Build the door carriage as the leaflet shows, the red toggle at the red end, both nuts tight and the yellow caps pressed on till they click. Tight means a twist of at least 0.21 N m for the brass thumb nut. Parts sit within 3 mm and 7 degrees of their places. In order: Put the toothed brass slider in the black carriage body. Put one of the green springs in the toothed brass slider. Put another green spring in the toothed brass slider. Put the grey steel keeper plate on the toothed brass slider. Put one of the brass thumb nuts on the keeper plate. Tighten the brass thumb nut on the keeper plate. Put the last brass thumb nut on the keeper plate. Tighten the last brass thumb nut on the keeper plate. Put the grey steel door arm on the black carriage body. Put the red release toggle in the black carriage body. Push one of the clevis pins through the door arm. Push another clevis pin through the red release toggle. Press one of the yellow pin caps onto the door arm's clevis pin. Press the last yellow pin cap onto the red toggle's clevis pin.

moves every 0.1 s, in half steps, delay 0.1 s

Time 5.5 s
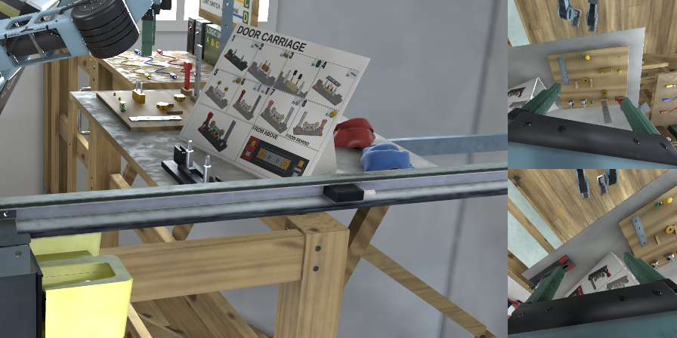C518 R450578700500600500494500600110e438555630 L438570776500600500493500600110e413551840

hold
R498502494500504500500
R494504486500510500500e489492480
R493506476500518500500e481484469
R489506466500526500500e471478457
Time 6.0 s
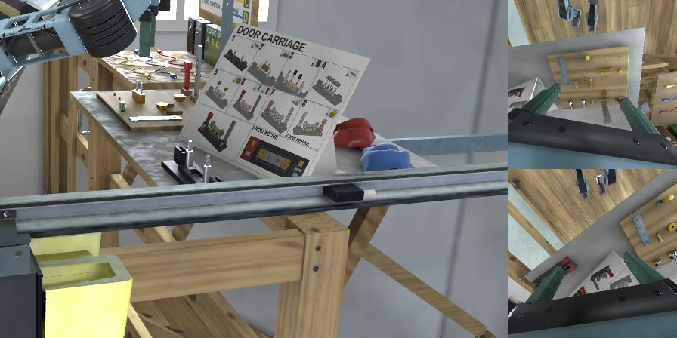C518 R449579697500600500501500600110e436553627 L438570776500600500493500600110e413551840

R485506457500532500500e466478451
R486508451500534500500e460478447
R488508452500534500500e458478449
R486508451500534500500e462488453
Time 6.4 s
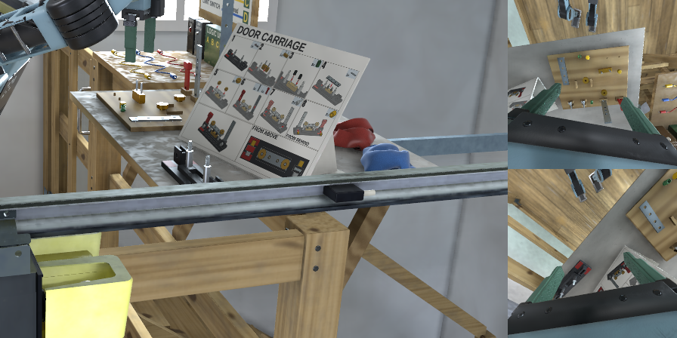C518 R446581687500600500525500597110e428549616 L438570776500600500493500600110e413551840

R484508453500534500500e466500455
R486506453500534500500e467506457
R487506456500534502500
R485506455500534502500
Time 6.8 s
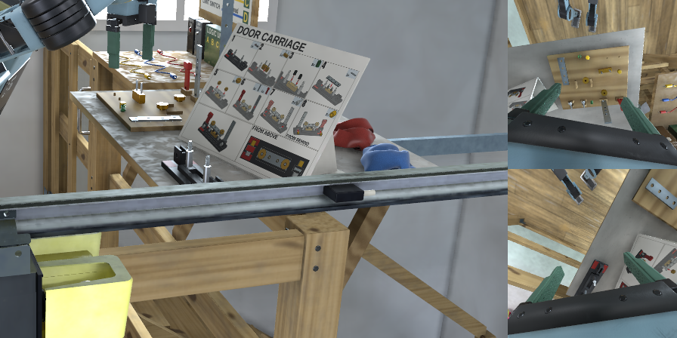C518 R443582678500600500547500589110e423549609 L438570776500600500493500600110e413551840

R485508455500534500500
R485508455500534500500
R486510453500534500500
R486512451498534500500
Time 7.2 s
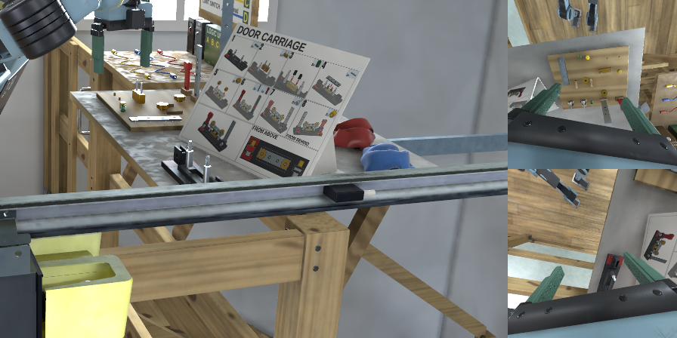C518 R440584669500600501568500574110e416552600 L438570776500600500493500600110e413551840

R488510454498534500500
R485508455500534500500
R486508453500534500500e457512469
R486508453500532500500
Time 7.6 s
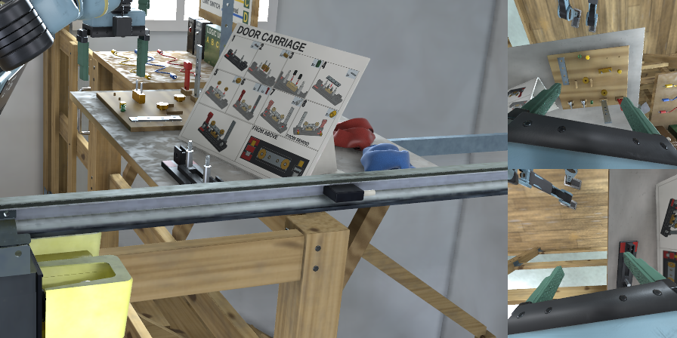C518 R437586659500600500584500554110e408556593 L438570776500600500493500600110e413551840

R486506453500534500500
R486508453500534500500
R487508458500532500500
R489506462500528502500
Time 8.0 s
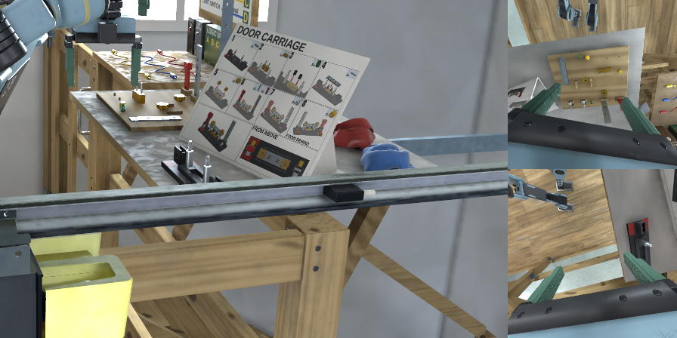C518 R434588649500600501595499531110e399560587 L438570776500600500493500600110e413551840

R491504470500522502500
R493504480500516500500
R494502488498508500500
hold
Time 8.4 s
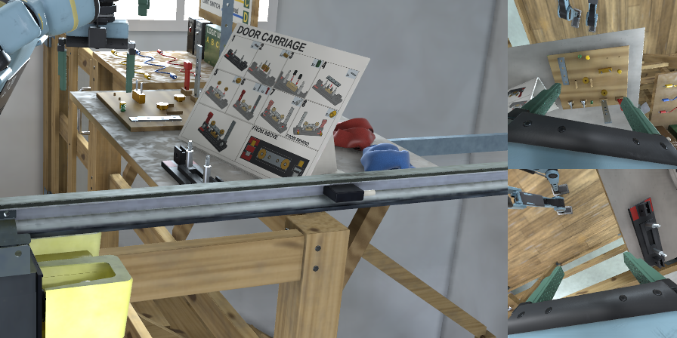C518 R432589643500600501599500517110e393563583 L438570776500600500493500600110e413551840

hold
R500500500500500500500
L500500502
L498500504 B500498500
L498500508 B501496499
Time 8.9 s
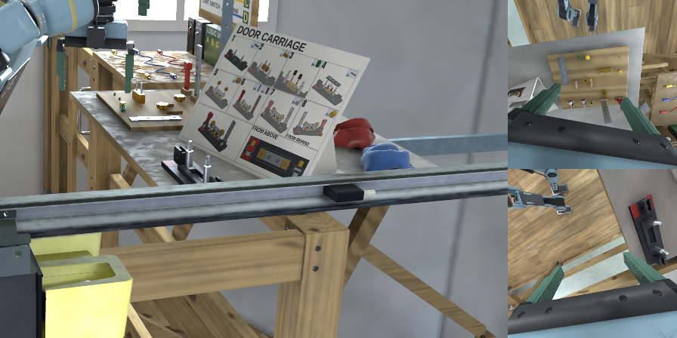C518 R432589643500600500599500516110e393563583 L438570776500600500493500600110e413551840

L496500510 B501495499
L496500514 B502494499
L495500518e484498515 B502492499
R500500502 L493500522e481498517 B502490498
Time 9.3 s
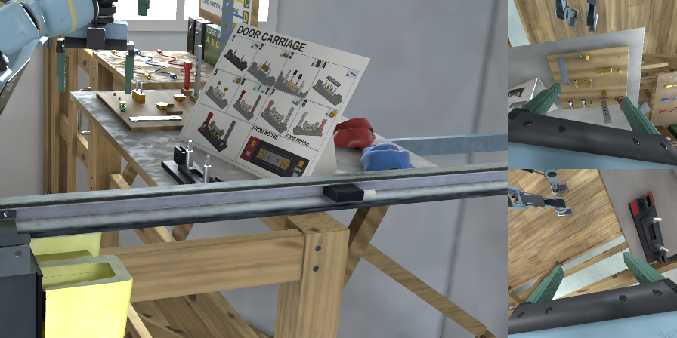C518 R433589640500600500599500516110e393563580 L438570776500600500493500600110e412551839

L491500522500498500500e477496519 B502489498
L491498524e477500521 B503488498
L491500530e475500521 B503487498
L491500532e473502523 B503486498
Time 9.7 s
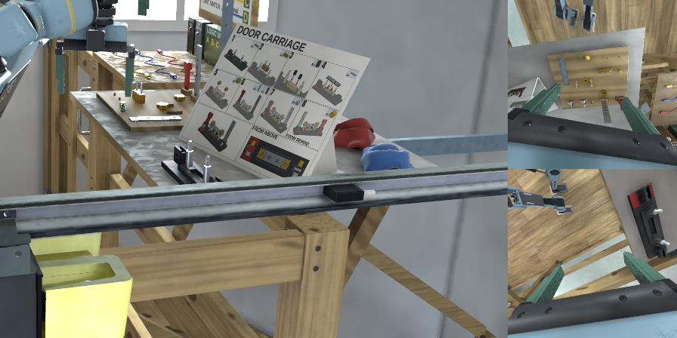C518 R433589635500600500599500515110e394563576 L438569776501600500493500600110e410551839

L489500532500498500500e471502523 B503485498
L489500534e469500523 B503484498
L489500534e468496521 B504484497
L489500534e468496519 B504484497
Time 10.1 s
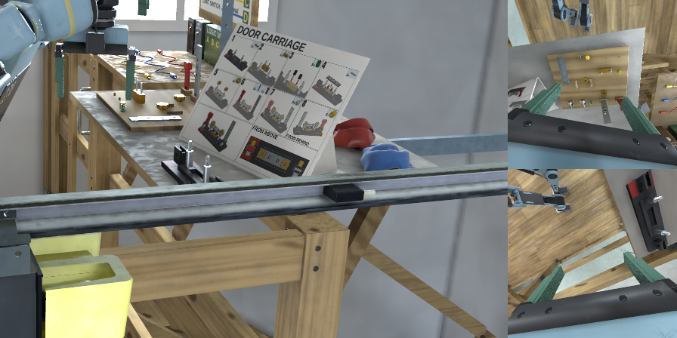C518 R435589628500600500599500515110e395563570 L438570776501600500493500600110e406551837

L489500536e466500521 B504484497
L487500536500498500500e466502522 B503484498
L488500534e466500520 B503484498
L488498534e468500518 B503485498
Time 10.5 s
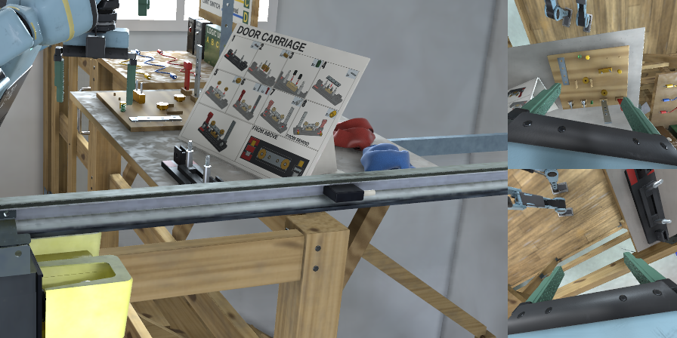C518 R436589619500600500599500514110e396563561 L437570776501600500493500600110e400551834

L490500532e468500516 B504485497
L492502532e470500514 B504486497
L492500528500498500500e472500512 B503487498
L492498526e474498510 B502488498
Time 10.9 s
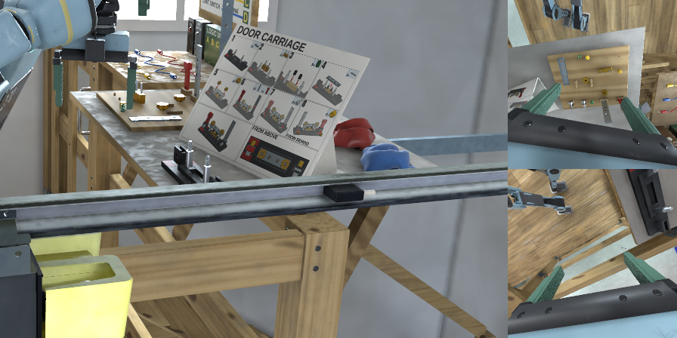C518 R437589613500600500599500513110e396563556 L438570776501600500494500600110e398551831

L490500524e476500510 B502489498
L492500522e478498508 B502491499
L496500518e482498506 B502492499
L496500514e488500504 B502494499
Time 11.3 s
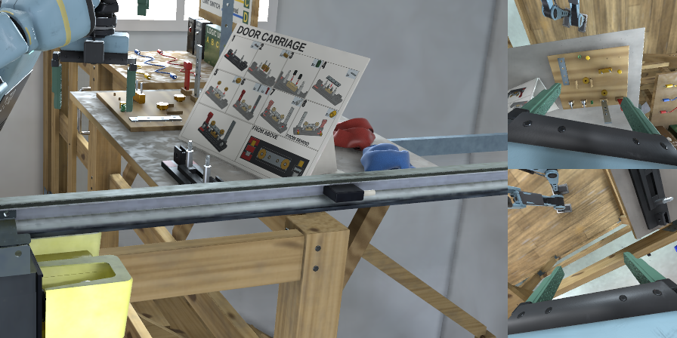C518 R438589608500600500599500513110e397563550 L438570776501600500493500600110e393551828

L496500510e492500502 B501495499
L498500508e492498502 B500497500
L498500504500498500500
hold
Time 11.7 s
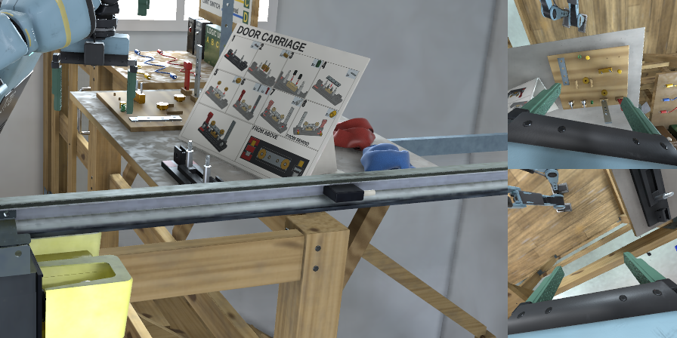C518 R438589606500600500599500513110e397563549 L437569776501600500493500600110e392551827

L500502502
hold
hold
hold
E512499
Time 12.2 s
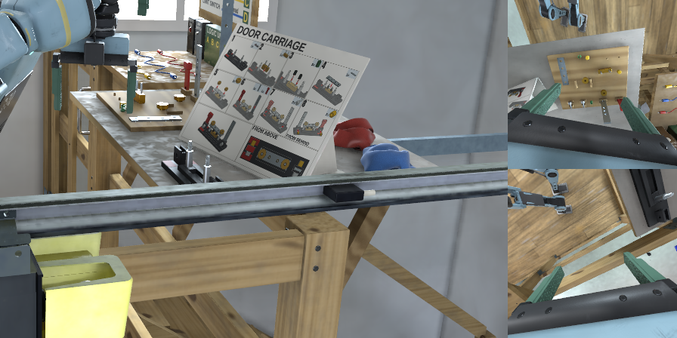C518 R438589607500600500599500513110e397563549 L437570776501600500493500600110e392551827

E538497
E572495
E602493
E618492
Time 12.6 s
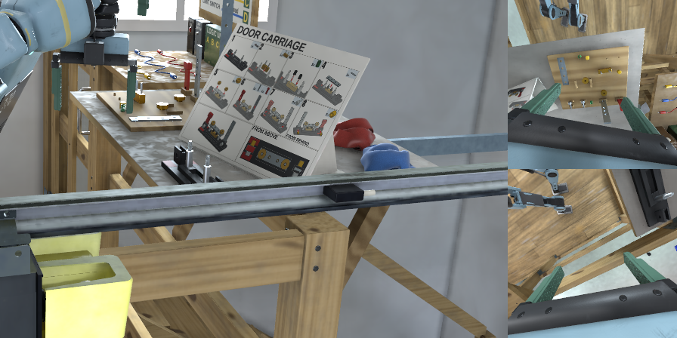C518 R438589607500600500599500513110e397563549 L437570776501600500493500600110e392551827

E615493
E593494
E558496
hold
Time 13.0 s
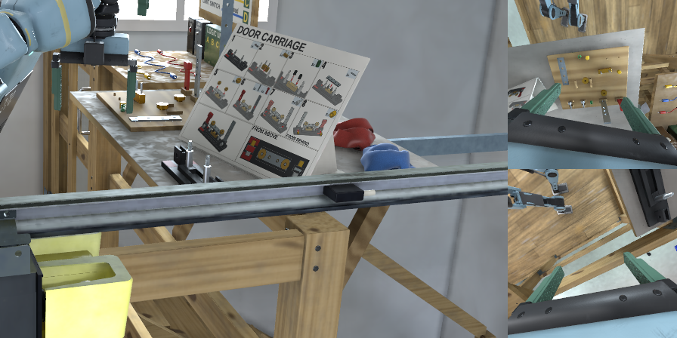C518 R438589607500600500599500513110e397563549 L437570776501600500493500600110e392551827

hold
hold
hold
hold
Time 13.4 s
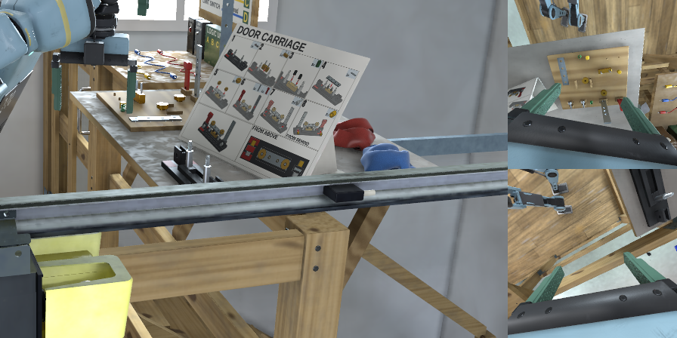C518 R438589607500600500599500513110e397563549 L437570776501600500493500600110e392551827

hold
L499506502500506500460
L499514504500514500460
L498522509500522500460e499522507
L497526510500528500473
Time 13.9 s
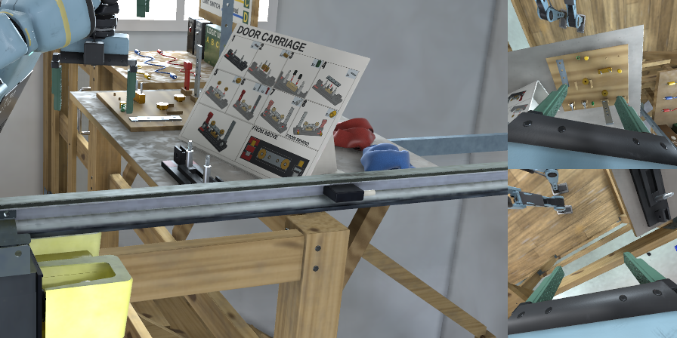C518 R438589607500600500599500513110e397563549 L437572777501600500502500600073e392554828

L497530510500532500500
L497530510500534500500
L498532512500534500500
L499532510500534500500
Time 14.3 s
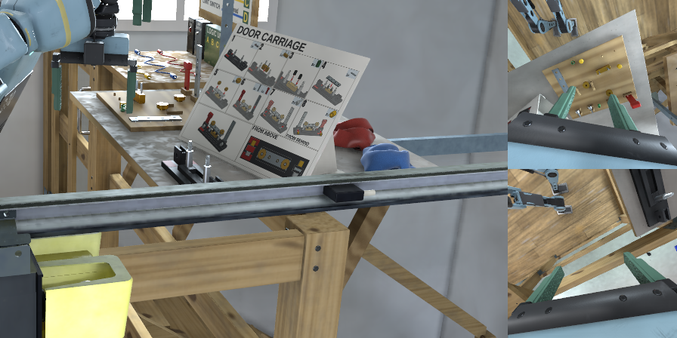C518 R438589607500600500599500513110e397563549 L436579779500600500527500596060e389559830

L498532509500534500500
L497532510500534500500
L495532512500534500500
L498534512500534500500
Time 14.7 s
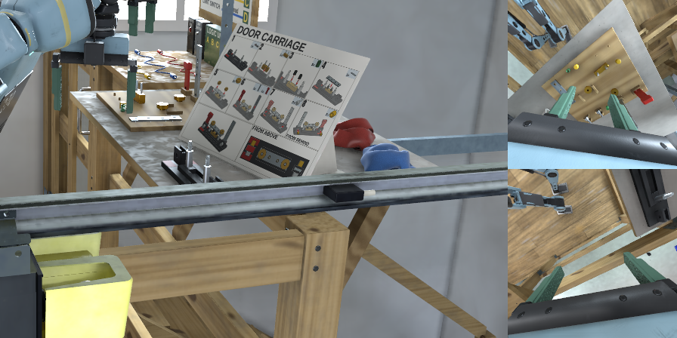C518 R438589607500600500599500513110e397563549 L436585781500600499547500588060e388562832

L498534512500534500500
L497532510500534500500
L495530512500534500500
L497530513500534500500
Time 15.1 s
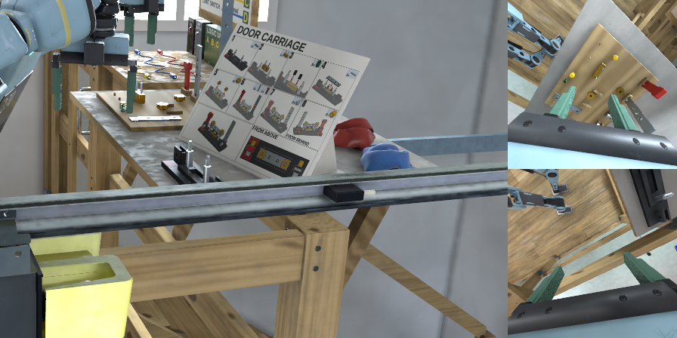C518 R438589607500600500599500513110e397563549 L435592784500600499568501573060e384566833

L497532510500534500500
L497532510501534498500
L497528510501530498500
L496522507500526500500
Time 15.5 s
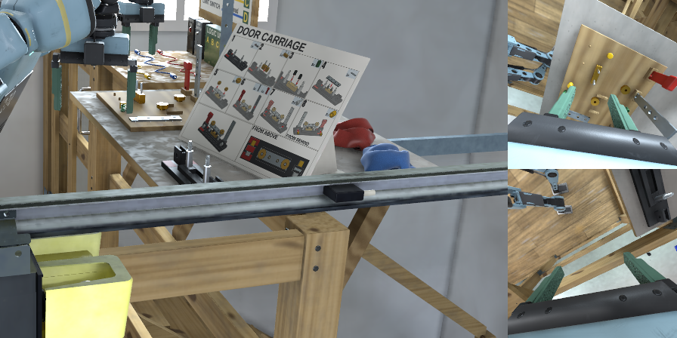C518 R438589607500600500599500513110e397563549 L434600786500600500586500551060e380571835

L498516506500520500500
L499512504500512500500
L500508503500506500500
hold
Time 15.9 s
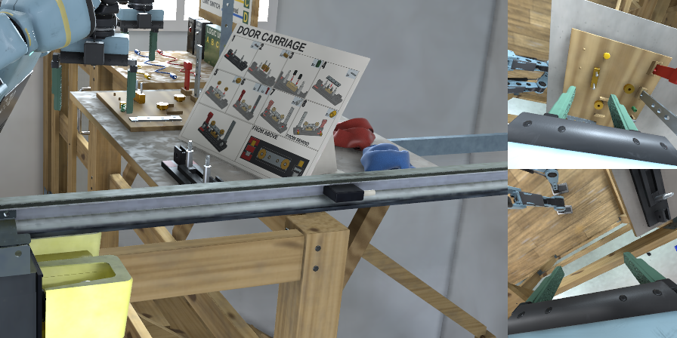C518 R438589607500600500599500513110e397563549 L434602787500600500591500542060e378572835

hold
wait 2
L499498504 B500499500
L496500507 B501497499
L497500510 B501495499
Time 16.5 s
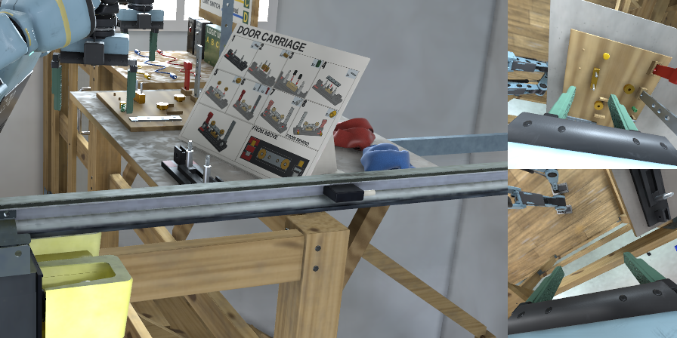C518 R438589606500600500599500513110e397563548 L434602788500600499591500542060e378572835

L495500512 B501494499
L494500516 B502492499
L493500518 B502491498
L495500519500498500500 B502491498
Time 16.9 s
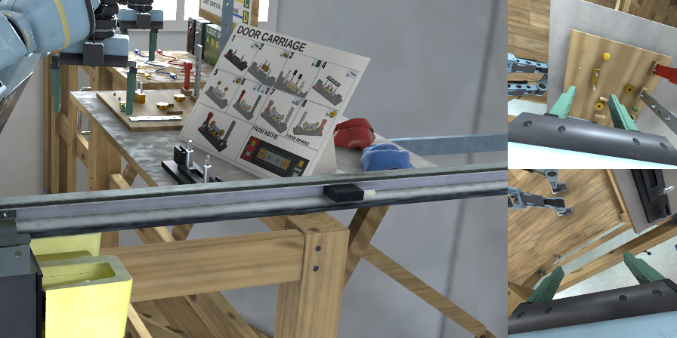C518 R438589603500600500599500512110e397563546 L434603788500600499591500541060e377573833

L493500520 B502491498
L492500522 B502490499
L492500522 B502490499
L493500520 B502490498
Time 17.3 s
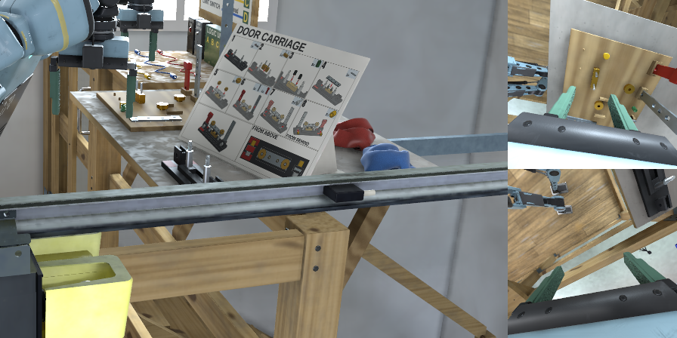C518 R439589599500600500599500512110e397563542 L434603788500600499591500542060e375575829

L495500519 B502491498
L494500516 B502492498
L494500516500498500500 B502493499
L494500513 B502494499
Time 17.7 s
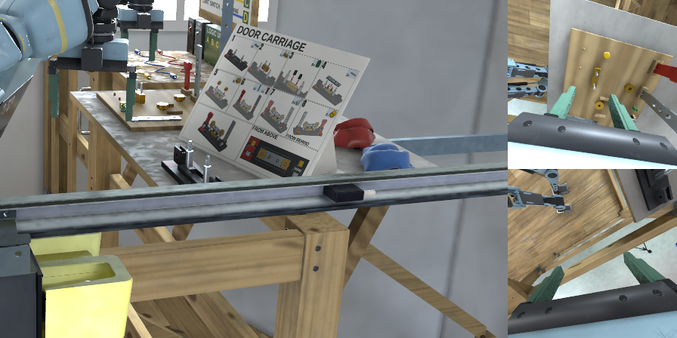C518 R440589594500600500599500511110e397563537 L434602787500600499591500541060e373576825

L497500510 B501496499
B500497499
hold
hold
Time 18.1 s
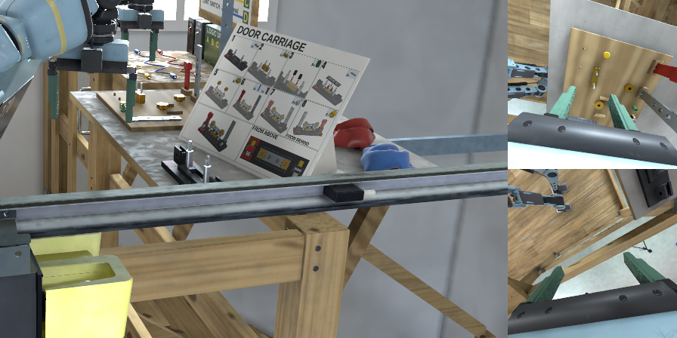C518 R440589592500600500599500511110e397563535 L434602787500600499591500542060e372577823

L500500500
hold
hold
hold
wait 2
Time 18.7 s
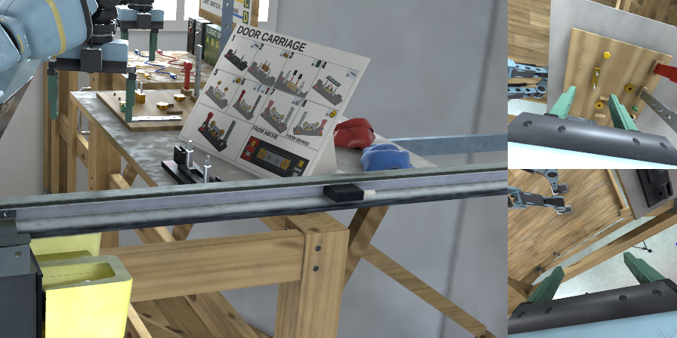C518 R440589592500600500599500511110e397563535 L434602787500600499591500542060e372577823

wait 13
E492500
E468500
E437500
E412500
E406500
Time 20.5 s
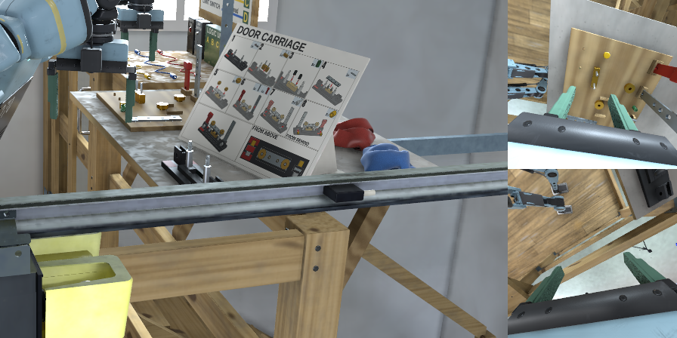C518 R440589592500600500599500511110e397563535 L434602787500600499591500542060e372577823

E423500
hold
hold
hold
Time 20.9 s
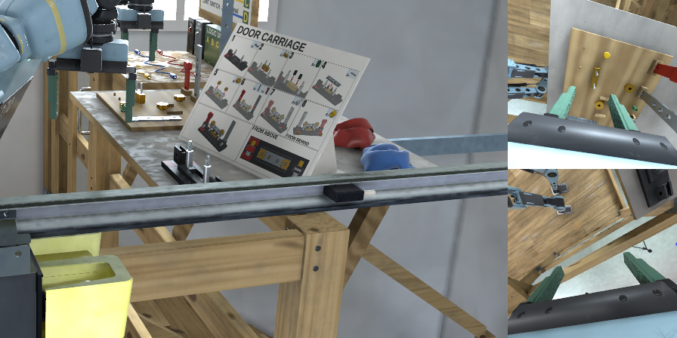C518 R440589592500600500599500511110e397563535 L434602787500600499591500542060e372577823

hold
hold
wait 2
E495499
E479492
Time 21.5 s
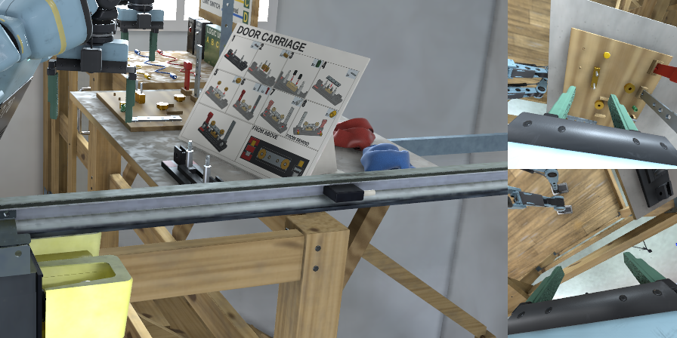C518 R440589592500600500599500511110e397563535 L434602787500600499591500542060e372577823

E453482
E422469
E391457
E366446
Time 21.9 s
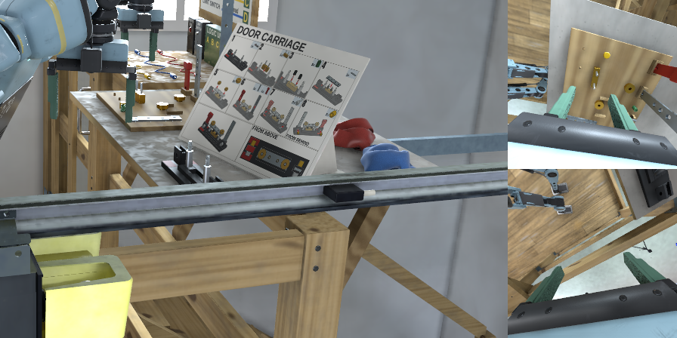C518 R440589592500600500599500511110e397563535 L434602787500600499591500542060e372577823

E349439
E341436
E341436
E351440
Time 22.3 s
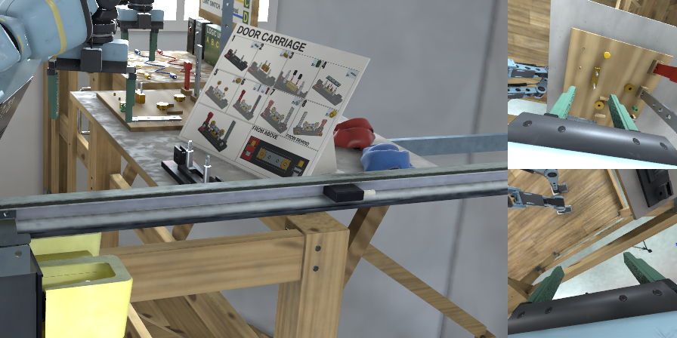C518 R440589592500600500599500511110e397563535 L434602787500600499591500542060e372577823

E369448
E395458
E427471
hold
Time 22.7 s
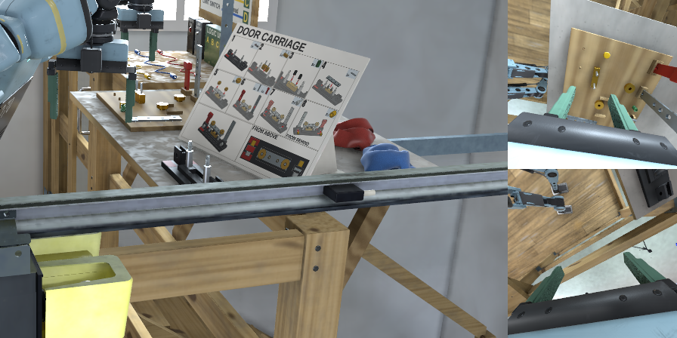C518 R440589592500600500599500511110e397563535 L434602787500600499591500542060e372577823

hold
hold
hold
hold
hold
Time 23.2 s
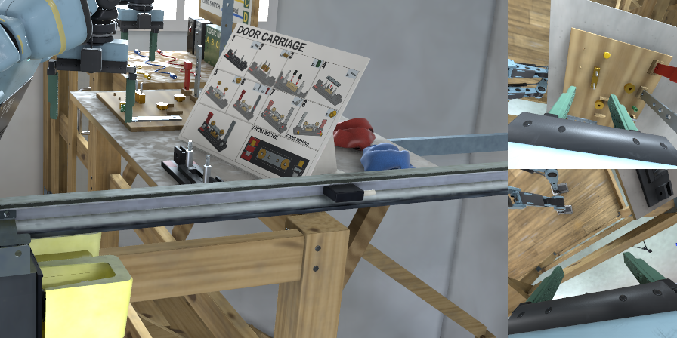C518 R440589592500600500599500511110e397563535 L434602787500600499591500542060e372577823

hold
R516504509502498501460
R534510520506494502460
R554516530510490503460
R567520536512488503460
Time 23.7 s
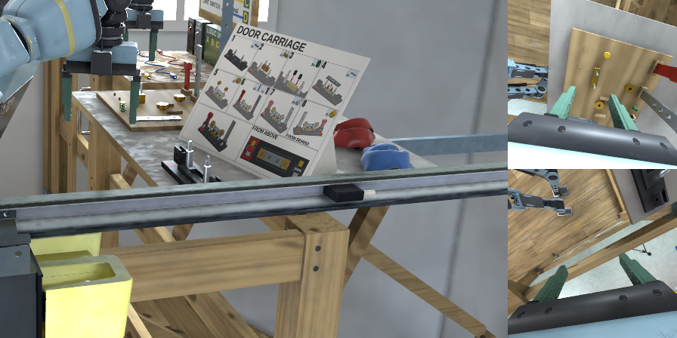C518 R446591596498600504599501515080e403562537 L434602787500600499591500542060e372577823

R575524542512486503465
R579526545513486504500
R582526548513486504500e562494536
R584526547513486504500e561492540
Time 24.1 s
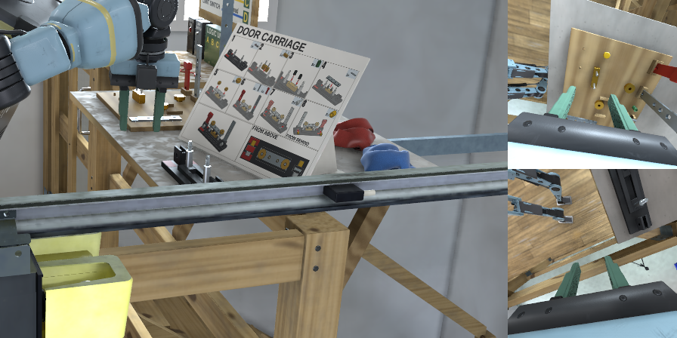C518 R461595604494599512597503524045e412562542 L434602787500600500591500542060e372577823

R584524547514486502500
R582522546514486502500
R580522548513486504500
R580522548513486504500
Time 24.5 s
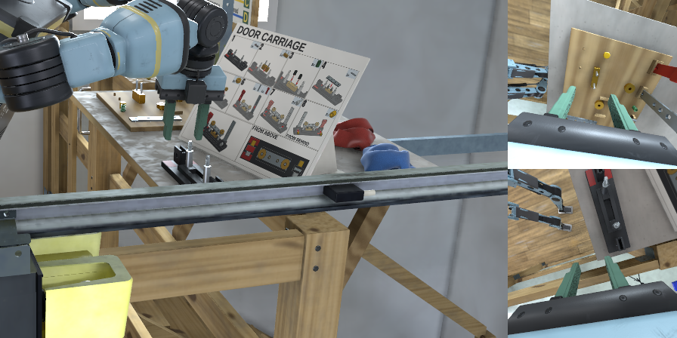C518 R478600614489597521594503535045e426562551 L434602787500600500591500542060e373577823

R581522546514486502500
R579522545514486502500
R571520541512488501500
R560518536510490503500
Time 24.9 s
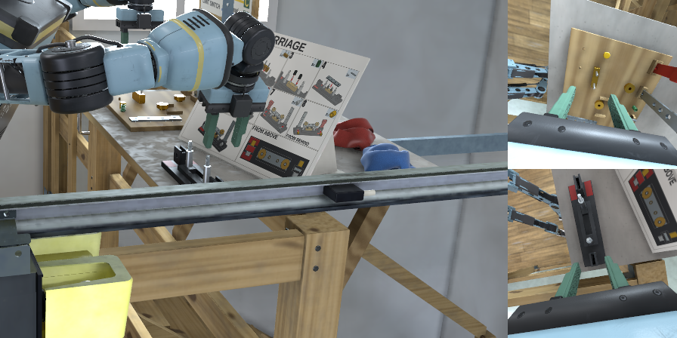C518 R495605624484594529590502544045e439565565 L434602787500600500591500542060e373577823

R549514526508492502500
R534510518506494500500
R518504509
hold
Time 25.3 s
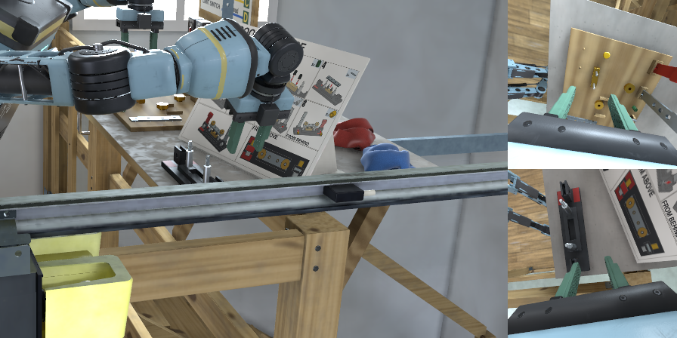C518 R504608630481592533587501549045e447568576 L434602787500600500591500542060e373577823

hold
hold
hold
L499500504 B500499499
L495500509 B501497498
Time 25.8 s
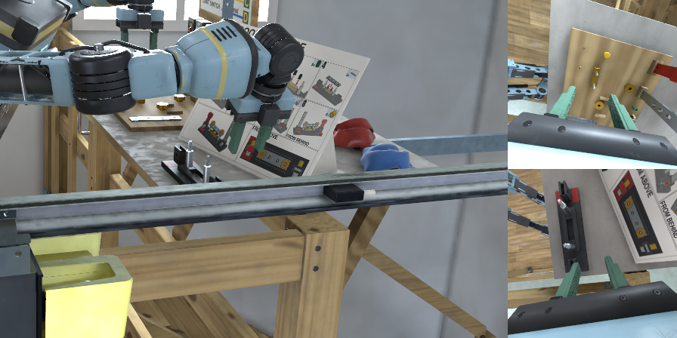C518 R505608630481593533587500549045e447568577 L434602787500600499591500542060e373577823

L492500514500498500500 B502495497
L489500518 B502493496
L487500523500498500500 B502490495
L482500528500498500500 B503489494
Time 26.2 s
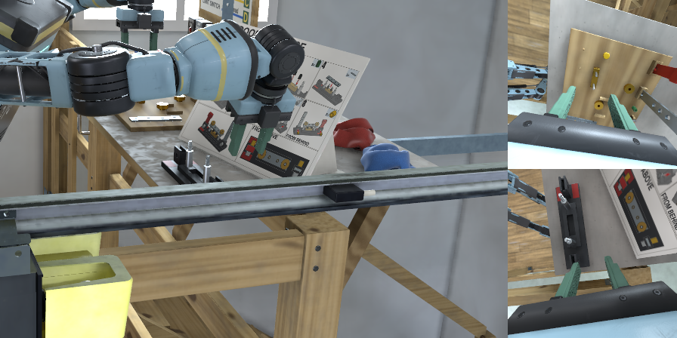C518 R505608625482593533588500548045e446568572 L434603787500600499591500542060e371579820

L481498532500496500500 B504488493
L480500536 B504486492
L480500538500496500500 B504485492
L478500538e465506499 B504485492
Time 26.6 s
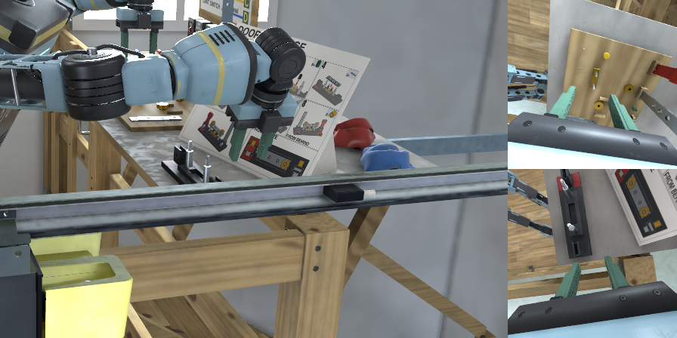C518 R505608616482593534589500546045e446568565 L434602787500600499591500542060e369582813

L476500539502496500500e463500499 B504485492
L478500540e464498497 B504485492
L479500538500496500500e466498496 B504485492
Re500498500 L479500536e468498495 B504486492
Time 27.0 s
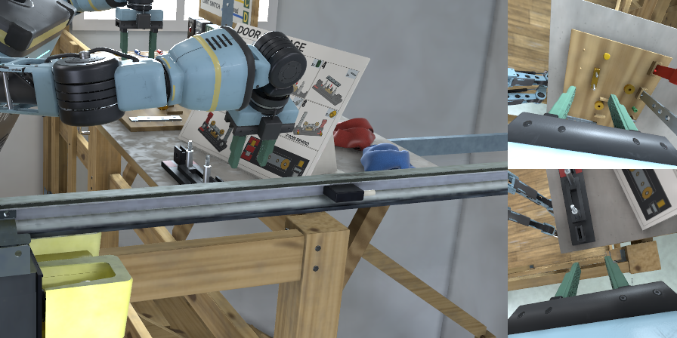C518 R506608607483593534590500544045e445568558 L434602788500600499591500542060e367582808

L481500533500498500500e468500495 B504487492
R500500500 L483500531500498500500e478500495 B503489493
L486498528500498500500e482498496 B502490494
L487502522500498500500e484500497 B502492496
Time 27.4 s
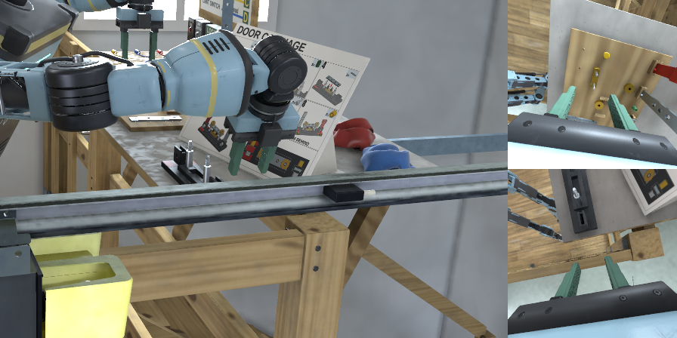C518 R506608598484593534591500542045e444568550 L434602787500600499591500541060e366581801

L491500516500498500500e486496497 B502494497
L494500511e492498498 B501496498
B501498498
hold
